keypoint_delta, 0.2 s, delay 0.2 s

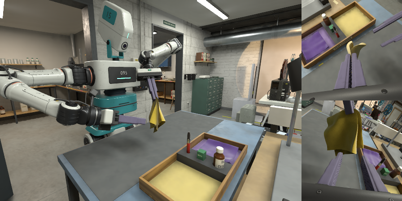R -52 207 574, 81 30 51, 59 -29 -76, 46. L 19 131 689, 20 78 -59, -95 2 -30, 3. Base. Camera 364, 0 20 98, 100 1 0

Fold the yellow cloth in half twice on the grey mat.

R516496502500508497501499501 L481499492520500504526500515 B500500500
